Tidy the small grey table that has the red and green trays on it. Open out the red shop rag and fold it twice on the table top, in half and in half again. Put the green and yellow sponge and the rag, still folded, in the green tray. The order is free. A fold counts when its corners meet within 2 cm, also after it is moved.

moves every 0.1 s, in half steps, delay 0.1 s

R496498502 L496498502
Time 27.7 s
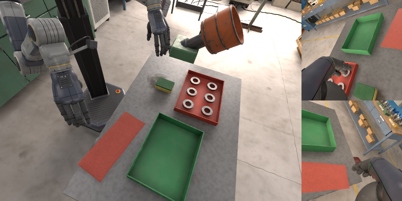C555 R452610314500600500540500409096t515488623i521606624m504606625r487607622l472604602e388610363 L512603395500600500460500592096t515512623i521394624m504394625r487393622l472396602e522597479

R496504502 L498504502
R498516500e500516500 L498516500e500518498
R498532500e500532500 L498532500e502532498
R498546500e500544502 L496544500e498544500
R498546500e498544502 L498546502e496546502
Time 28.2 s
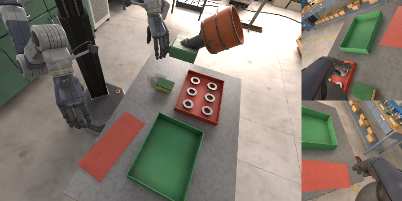C555 R452615314500600500540500409096t515488623i521606624m504606625r487607622l472604602e388613364 L512608395500600500460500592096t515512623i521394624m504394625r487393622l472396602e521601479

R498542502e498542500 L496542502e498544500
R496538502e500540500 L496538502e502540498
R496538502e500540500 L496538500e502540498
R498538502e500540500 L498538500e502538498
R498532500e502536498 L498532500e506534496
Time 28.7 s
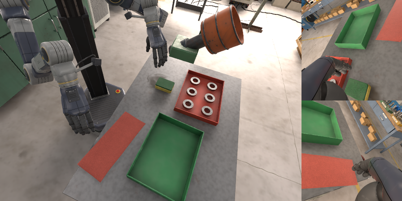C555 R452628314500600500540500409096t515488623i521606624m504606625r487607622l472604602e388625364 L512620395500600500460500592096t515512623i521394624m504394625r487393622l472396602e521613480

R498520500e504526494 L498518502e510524494
hold
hold
hold
hold
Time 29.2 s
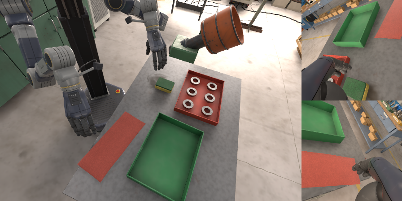C555 R452631314500600500540500409096t515488623i521606624m504606625r487607622l472604602e388631363 L512624395500600500460500592096t515512623i521394624m504394625r487393622l472396602e522618479

hold
L504510498498512490500t500493501i500507501m500508500r500508500l500505503
L510518496495522482500t500496501i500504501m500501500r500506500l500504502
L510520496493526480500t500481504i500510503m500507501r500507500l500506503
L510518498493528480500t500494500i500505500m500505500r500505500
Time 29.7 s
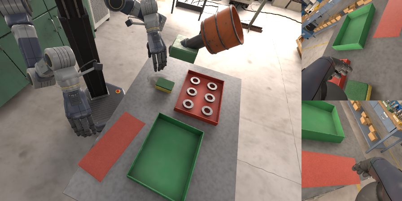C555 R452631314500600500540500409096t515488623i521606624m504606625r487607622l472604602e388631363 L514626394508600498470505595093t515507624i521399625m504397625r488399622l472401605e519620481

L512518498495528480500t500498499i500503499m500504499l500501501
L512520496495526480500m500503499
L512520496493526480500t500496500i500501500m500503500
L512518498493528480500t500501500i500501500m500502500
L512518498493528480500t500501500e473510527
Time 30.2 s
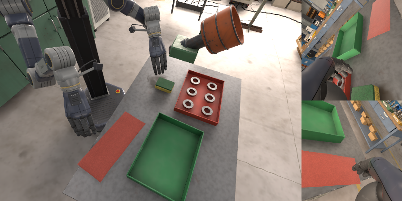C555 R452631314500600500540500409096t515488623i521606624m504606625r487607622l472604602e388631363 L519632392526596487500514599079t515499625i521405626m504405625r488404622l472404606e509628490

L512520498493526480500e473508525
L512520498495526480500e473510521
L512520498495526480500e475508517
L512520498493528482500
L514520498493528480500e476512511
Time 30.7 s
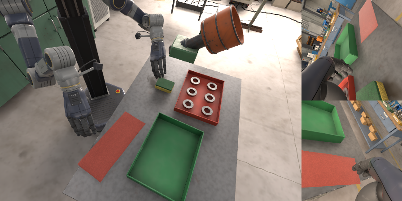C555 R452631314500600500540500409096t515488623i521606624m504606625r487607622l472604602e388631363 L523638390538589473528516595081t515501625i521405625m504405625r488404622l472404606e501630496

L514520498495528480500e459544481
L512518498495526482500e445568456
L504512498498516488500e463546465
Le490516486
L498498502
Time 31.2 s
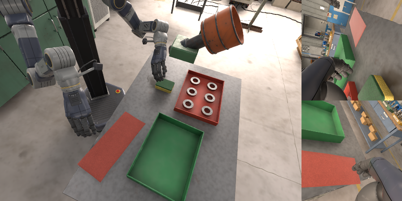C555 R452631314500600500540500409096t515488623i521606624m504606625r487607622l472604602e388631363 L526642389543583463546515587081t515501625i521405625m504405625r488404622l472404606e492640491

hold
hold
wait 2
L496498502
hold
L496498502
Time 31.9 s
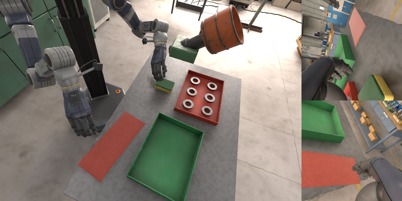C555 R452631314500600500540500409096t515488623i521606624m504606625r487607622l472604602e388631363 L526642390543583464546514587081t515501625i521405625m504405625r488404622l472404606e492640490

hold
hold
L502522496e471528473
L504546490e440552448
L504554488e432552440
L506550492e438540444
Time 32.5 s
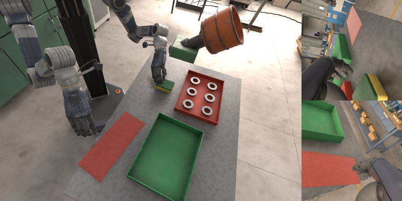C555 R452631314500600500540500409096t515488623i521606624m504606625r487607622l472604602e388631363 L527650388543583463546515587081t515501624i521405625m504405625r488404622l472404606e482648482

L504542494e451528456
L502534496e463518467
L500518500e481508483
L498504502
hold
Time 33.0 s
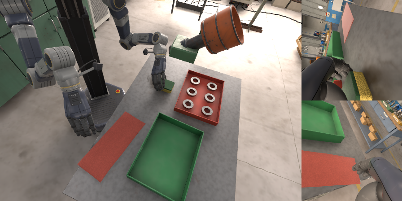C555 R452631314500600500540500409096t515488623i521606624m504606625r487607622l472604602e388631363 L528657387543583464546514587081t515501624i521405625m504405625r488404622l472404606e473653474

hold
Lt501501500
hold
L500498502
hold
L500500502
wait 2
Lt501496500i500505500m500505500r500504500l500501500
Lt500488500i500512500m500512500r500512500l500508503
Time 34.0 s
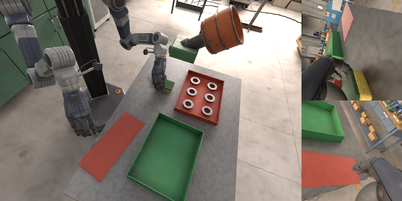C555 R452631314500600500540500409096t515488623i521606624m504606625r487607622l472604602e388631363 L528657387543583464546514588082t515502624i521405625m504405625r488404622l472404606e473653474

Li500512500m500512500r500512500l500509503
Lt500489500i500512500m500512500r500512500l500511502
L498498500t501491500i500505500m500505500r500505500l500506500
Lt501496500i500505500m500505500r500505500l500504500
Lt500496500l500503500
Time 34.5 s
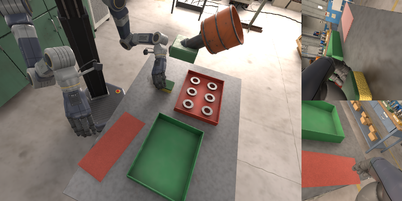C555 R452631314500600500540500409096t515488623i521606624m504606625r487607622l472604602e388631363 L528657387543583464546514588057t515491624i521419625m504419625r488419622l472417609e473653474

Lt500496500l500503500
hold
Lt500495500
hold
Lt500495500
Lt500495500
hold
Lt500495500i500501500
Li500502500m500501500r500504500l500504500
Lt501488499i500506499m500503499
Lt501482498i500510499m500505499
Lt501481497i500510499m500506499r500503500l500502500
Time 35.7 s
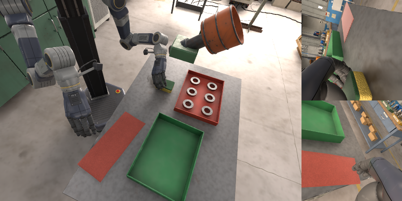C555 R452631314500600500540500409096t515488623i521606624m504606625r487607622l472604602e388631363 L528657387543583464546514588052t515488625i521421625m504421625r488424622l472423609e473653474

Lt501483497i500510499m500507499r500504500l500503500
Lt501489498r500506500l500504500
Lt500493500i500506500m500505500r500506500l500504500
Lt500496500i500504500l500504500
Lt500496500r500504500
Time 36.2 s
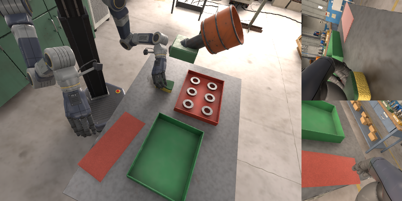C555 R452631314500600500540500409096t515488623i521606624m504606625r487607622l472604602e388631363 L528657387543583464546514587039t516480624i521427625m504426625r487429622l472428609e473653474

Lt500496500l500502500
Li500503500
Lt500496500
Lt500495499
L498494502t500495499i500503499r500502499
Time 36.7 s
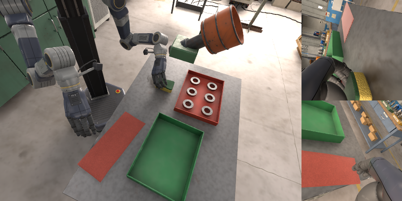C555 R452631314500600500540500409096t515488623i521606624m504606625r487607622l472604602e388631363 L528657387543583464546514587044t515485625i521426626m504427625r487431622l472431609e473653474

L498474500m500502500e516498495
L498452498e532496491
L496442490t500494500e544492489
L495440482e554488486
L493438476e566480490
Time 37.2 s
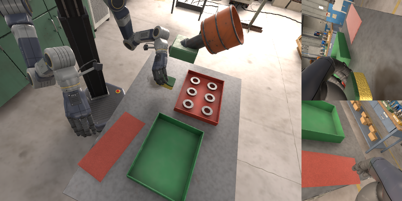C555 R452631314500600500540500409096t515488623i521606624m504606625r487607622l472604602e388631363 L528645384543583464546514588046t515487625i521426625m504427626r487432622l472431609e483651472

L493440472
L495460482
hold
hold
hold
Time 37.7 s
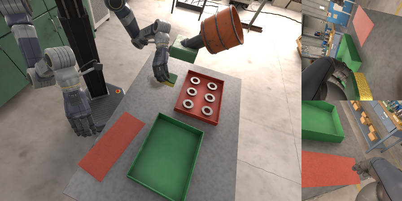C555 R452631314500600500540500409096t515488623i521606624m504606625r487607622l472604602e388631363 L527637380543583464546514588046t515487625i521426625m504427626r487432622l472431609e493647471

hold
hold
hold
L496500502
hold
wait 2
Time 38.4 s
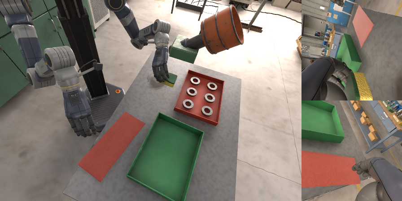C555 R452631314500600500540500409096t515488623i521606624m504606625r487607622l472604602e388631363 L527637381543583464546514587046t515487625i521426625m504427626r487432622l472431609e492647471

L493498464
L488496428500502500500
L485496412
L487496412
L485496412
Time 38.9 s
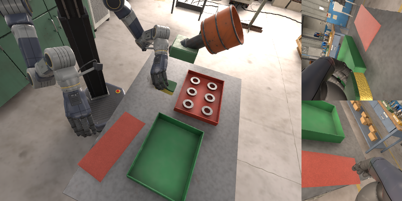C555 R452631314500600500540500409096t515488623i521606624m504606625r487607622l472604602e388631363 L525637363542583464547514587046t515487625i521426625m504427626r487432622l472431609e503643462

L485494412
L485494412498502500500
L485494410
L485496408e528466435
L483496408
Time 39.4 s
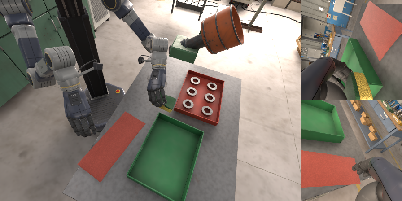C555 R452631314500600500540500409096t515488623i521606624m504606625r487607622l472604602e388631363 L521637338542583463548514587046t515487625i521426625m504427626r487432622l472431609e512634445

L483494408498502498500
L485494406
L485494406
L485494404
L483496404498502500500
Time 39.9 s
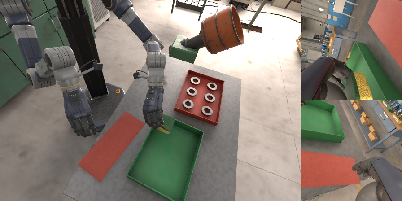C555 R452631314500600500540500409096t515488623i521606624m504606625r487607622l472604602e388631363 L518636315542583463549514586046t515487625i521426625m504427626r487432622l472431609e514626429

L483496404
L485500402
L483508404
L483530420
L484552438498502498500
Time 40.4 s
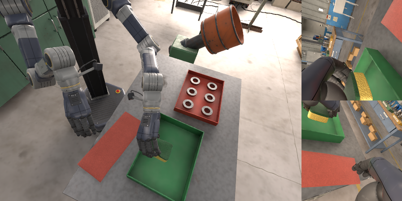C555 R452631314500600500540500409096t515488623i521606624m504606625r487607622l472604602e388631363 L514637288541583462549515586046t515487625i521426625m504427626r487432622l472431609e506613407

L487564458
L491566476
L496558490
L498546500
L498524504
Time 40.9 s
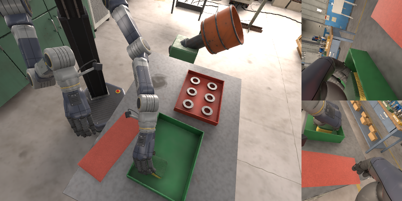C555 R452631314500600500540500409096t515488623i521606624m504606625r487607622l472604602e388631363 L511654279541583462550515585046t515487625i521426625m504427626r487432622l472431609e495611397

L498506504
hold
hold
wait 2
L498498506
hold
